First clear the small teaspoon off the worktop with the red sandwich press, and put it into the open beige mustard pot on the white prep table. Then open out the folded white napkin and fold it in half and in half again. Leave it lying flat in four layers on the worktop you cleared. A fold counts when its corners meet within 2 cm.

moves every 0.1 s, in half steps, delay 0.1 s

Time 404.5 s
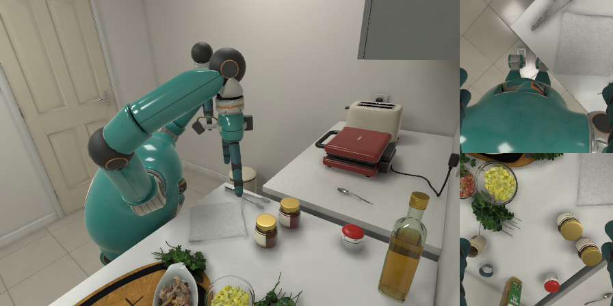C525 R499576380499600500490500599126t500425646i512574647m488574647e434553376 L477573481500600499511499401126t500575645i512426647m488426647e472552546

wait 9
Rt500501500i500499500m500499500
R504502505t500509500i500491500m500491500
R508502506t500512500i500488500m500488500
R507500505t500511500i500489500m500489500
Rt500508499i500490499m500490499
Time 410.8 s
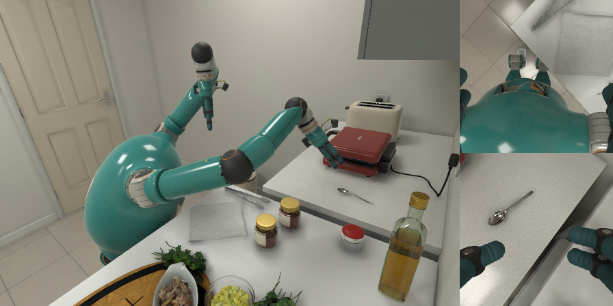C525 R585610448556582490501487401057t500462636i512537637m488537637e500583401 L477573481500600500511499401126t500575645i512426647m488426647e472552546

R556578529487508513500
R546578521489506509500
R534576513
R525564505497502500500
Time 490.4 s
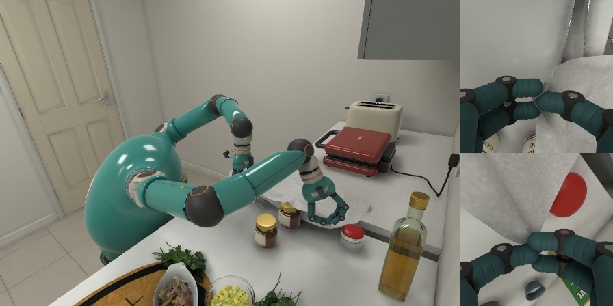C525 R567631397539589478592461506000t500493629i512501630m488503630e482590370 L506631453499600500563501578000t500509629i512497630m488497630e485572525

hold
hold
hold
hold
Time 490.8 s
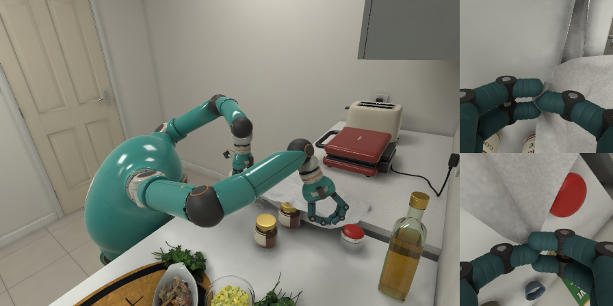C525 R567631397539589478592461506000t500493629i512501630m488503630e482590370 L506631453499600500563501578000t500509629i512497630m488497630e485572525

hold
hold
hold
hold
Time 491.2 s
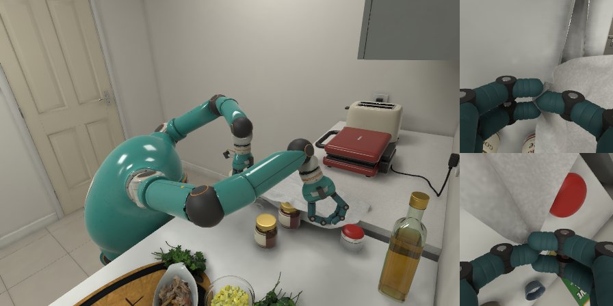C525 R567631397539589478592461506000t500493629i512501630m488503630e482590370 L506631453499600500563501578000t500509629i512497630m488497630e485572525

hold
hold
hold
hold
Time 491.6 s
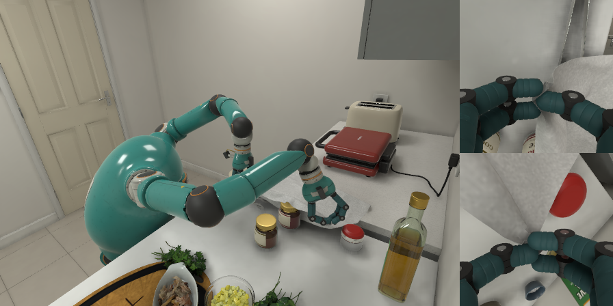C525 R567631397539589478592461506000t500493629i512501630m488503630e482590370 L506631453499600500563501578000t500509629i512497630m488497630e485572525

hold
hold
hold
hold
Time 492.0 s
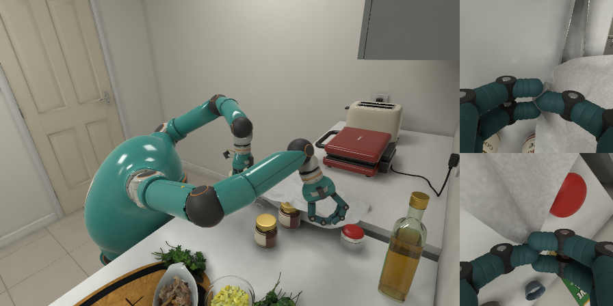C525 R567631397539589478592461506000t500493629i512501630m488503630e482590370 L506631453499600500563501578000t500509629i512497630m488497630e485572525

hold
hold
hold
hold
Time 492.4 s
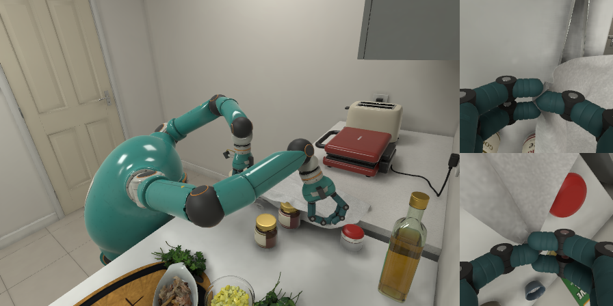C525 R567631397539589478592461506000t500493629i512501630m488503630e482590370 L506631453499600500563501578000t500509629i512497630m488497630e485572525

hold
hold
hold
hold
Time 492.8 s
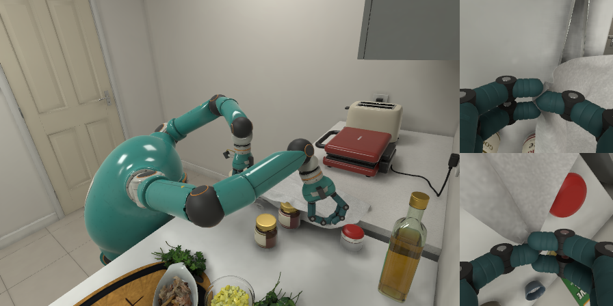C525 R567631397539589478592461506000t500493629i512501630m488503630e482590370 L506631453499600500563501578000t500509629i512497630m488497630e485572525

hold
hold
hold
R492516492504502502500 L493518488
